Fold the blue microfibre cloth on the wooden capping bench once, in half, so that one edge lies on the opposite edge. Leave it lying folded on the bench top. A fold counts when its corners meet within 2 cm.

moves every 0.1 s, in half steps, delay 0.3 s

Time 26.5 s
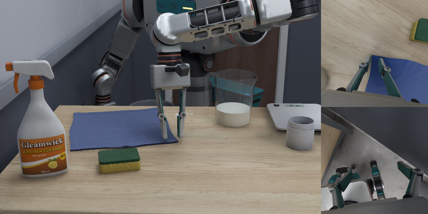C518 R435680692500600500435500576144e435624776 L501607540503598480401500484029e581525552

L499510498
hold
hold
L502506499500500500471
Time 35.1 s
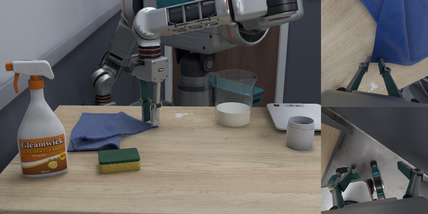C518 R435680692500600500435500576144e435624776 L486607564500600500437500578030e568524551

hold
hold
L500508500499500498470
hold
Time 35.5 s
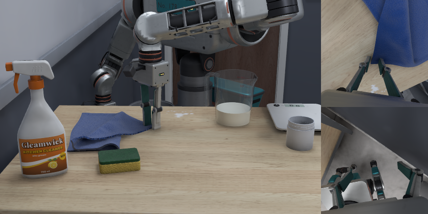C518 R435680692500600500435500576144e435624776 L487609564500600500437500578030e568525551

hold
hold
L501504497
hold
hold
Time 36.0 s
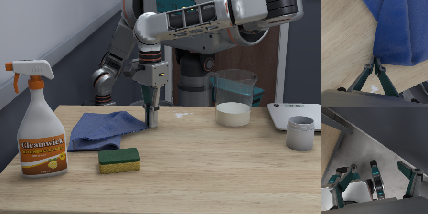C518 R435681692500600500435500576144e435624776 L487610564500600500437500578003e568525551

L501506497
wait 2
L500498500500498500500
L496484502500494500500
L490462503500488500500
L479440508500482500500
L466424512500474500500
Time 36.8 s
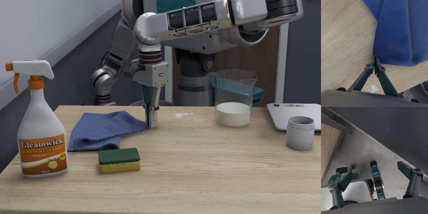C518 R435681692500600500435500576144e435624776 L487609564500600500437500578002e568525551

L450414520499468498500
L433410523499464498500
L424412530500462500500
L413422535500460500500
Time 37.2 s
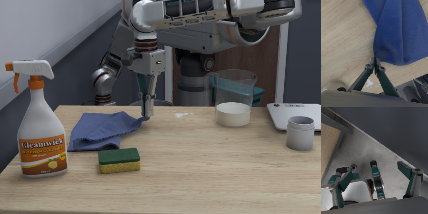C518 R435680692500600500435500576144e435624776 L483600565500600500429500570002e566522552

L406438539500460500500
L399464544500460500500
L398494551500462500500
L403524556499462503500
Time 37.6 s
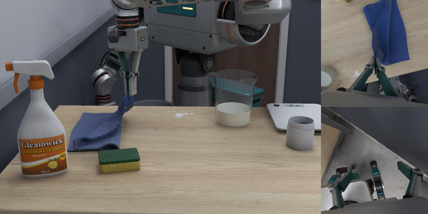C518 R435680692500600500435500576144e435624776 L470585570501600500415501553002e554514556

L411548559499462503500
L419568557499460503500
L427580555499460503500
L437586548499462503500
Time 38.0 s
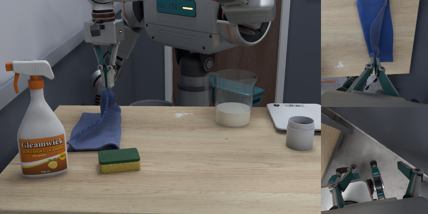C518 R435680692500600500435500576144e435624776 L451585580501600500404501530002e533514563

L448582540499466503500
L463572529501472502500
L475558521501480502500
L484540512501486502500
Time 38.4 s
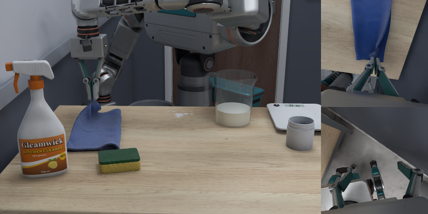C518 R435680692500600500435500576144e435624776 L441597587501600499401501510002e522520566

hold
L497508504
hold
hold
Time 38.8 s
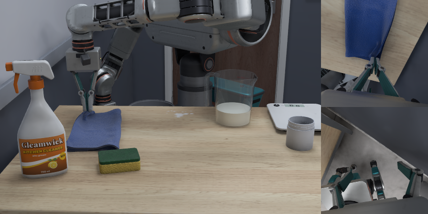C518 R435680692500600500435500576144e435624776 L437607591501600500400501498002e516527568

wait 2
L500498500500500500540
L500496500500500500540
L500488500500500500540
L500476500500498500535
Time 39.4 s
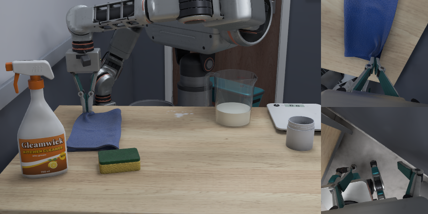C518 R435680692500600500435500576144e435624776 L436607591500600500400500498002e516527568

L503456501
L505436502
L513414505
L522400509
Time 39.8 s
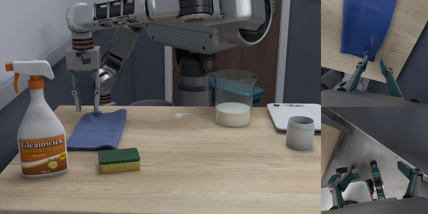C518 R435680692500600500435500576144e435624776 L436605591500600500400500497042e516526568

L534394515
L544400519
L549424519
L546448518
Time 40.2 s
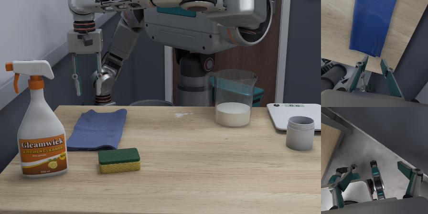C518 R435680692500600500435500576144e435624776 L439590592500600500400500497045e519519568

L532474511
hold
hold
hold
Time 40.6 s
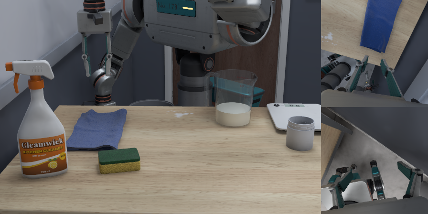C518 R435680692500600500435500576144e435624776 L447577595500600500400500497045e527510567

hold
L496502497500488500485
L491504495500472500500
L485508492500452500500
L480514490500438500500
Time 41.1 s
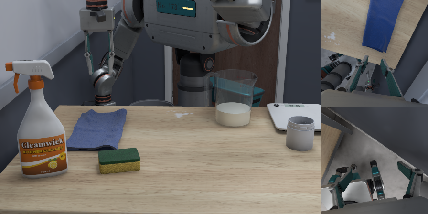C518 R435680692500600500435500576144e435624776 L448577596500600500400500496045e527509567

L477520489500432500500
L477526489500430500500
L479534488500428500500
L480540490498428501500
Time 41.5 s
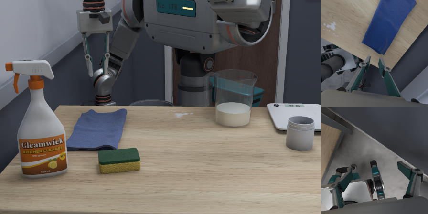C518 R435680692500600500435500576144e435624776 L445579594501600500406501465030e525511568

L481546489498428501500
L482550491498428501500
L482556491500428500500
L485558492500430500500
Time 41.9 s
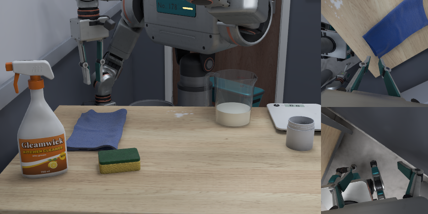C518 R435680692500600500435500576144e435624776 L442584592501600500425501434030e522515568

L488556493500436500500
L490552494498444501500
L494548496498460501500
L495542498498476501500
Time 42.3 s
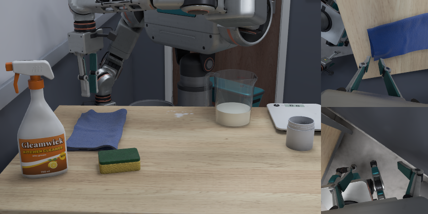C518 R435680692500600500435500576144e435624776 L439594591501600500459501409030e519521567

L497530499
hold
hold
hold
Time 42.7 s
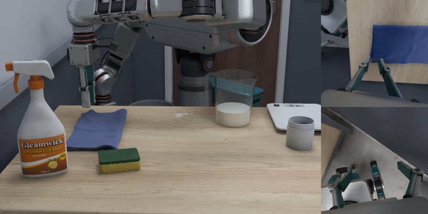C518 R435680692500600500435500576144e435624776 L438602590501600500480500402030e518527567

hold
L500514500
L500526500
L502532499
L499526498
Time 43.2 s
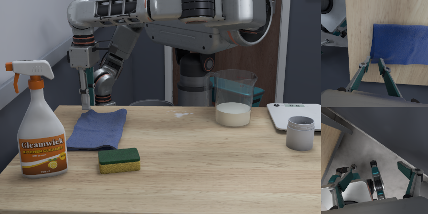C518 R435680692500600500435500576144e435624776 L437603590500600499481500402030e518528567

hold
L500508500
hold
hold
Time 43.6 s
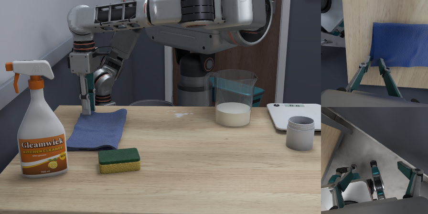C518 R435680692500600500435500576144e435624776 L438607590501600499481500402030e517530566

hold
L500502500500500500490
L500504500500500500490
L500504500500500500490
L500502500502500499490
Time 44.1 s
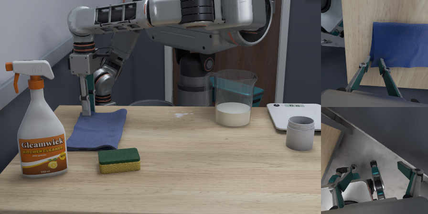C518 R435680692500600500435500576144e435624776 L438608590500600499481500402030e517530566

L500500500502500499490
L500500500500500500495
L501492497500500500495
L505484496500500500495
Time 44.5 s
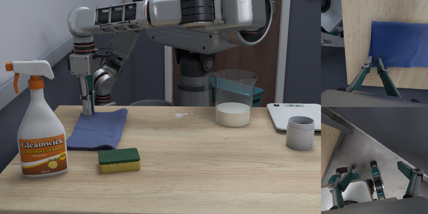C518 R435680692500600500435500576144e435624776 L438608590500600499480500402011e517531566

L509476491
L512472488
L510478489
hold
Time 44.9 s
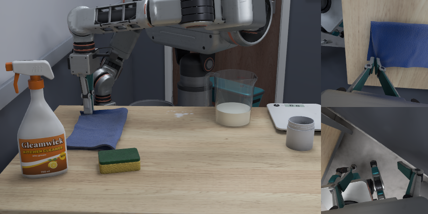C518 R435680692500600500435500576144e435624776 L438607590501600500481500402003e517530566

L502496499
hold
hold
hold
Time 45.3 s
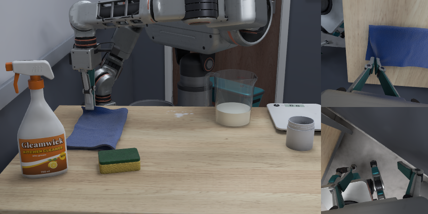C518 R435680692500600500435500576144e435624776 L439603588501600500481500402003e520528565

hold
L514484493498498501500
L530470488496498500500
L550454478492496502500
L562450472492494502500
L571454468492494502500
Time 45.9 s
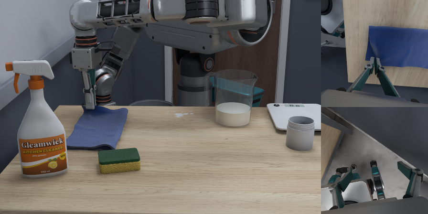C518 R435681692500600500435500576144e435624776 L440602588501600499481500402003e520528565

L575462466492494502500
L568474470493496499500
L553484477493496499500
L533492486
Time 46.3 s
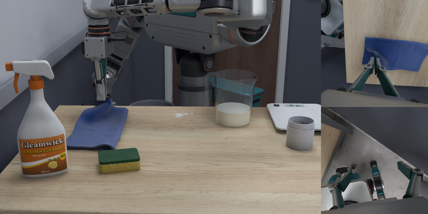C518 R435680692500600500435500576144e435624776 L452594582499600494484494401003e533521560

hold
L505498497
hold
hold
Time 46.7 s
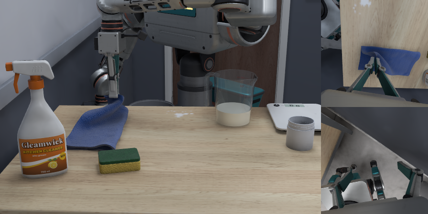C518 R435680692500600500435500576144e435624776 L459592579499600491486491401003e539519558

hold
hold
L528508489
L555518480
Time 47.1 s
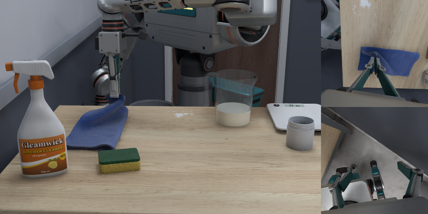C518 R435680692500600500435500576144e435624776 L460591579499600491486491401003e539518558

L564526476
L552528479
L528522489
hold
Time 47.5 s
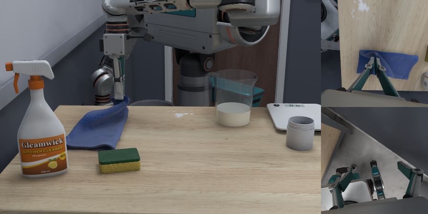C518 R435680692500600500435500576144e435624776 L465593577499600491486491401003e543519557

hold
hold
hold
L500500500
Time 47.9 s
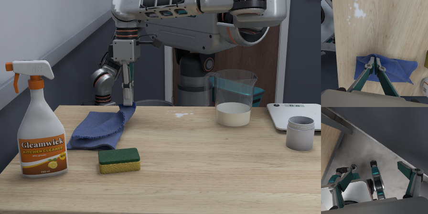C518 R435680692500600500435500576144e435624776 L470596575499600491486491401003e550521554

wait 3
L497484508
L492470515498498501500
L479456526496498502500
L466456532496498502500
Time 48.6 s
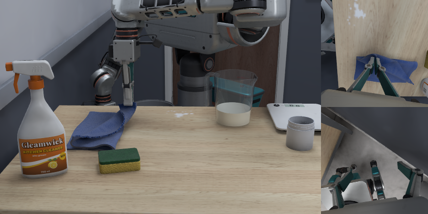C518 R435680692500600500435500576144e435624776 L470596575500600491486491401003e549521554

L452468534496498500500
L443484534496496500500
L437502535
L439518534496496502500
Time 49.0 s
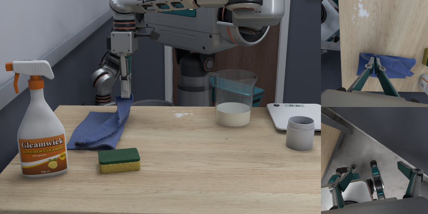C518 R435680692500600500435500576144e435624776 L466590579499599489487489401003e544517557

L442532532496498502500
L446542531495498503500
L449550529495498503500
L457554525495498503500
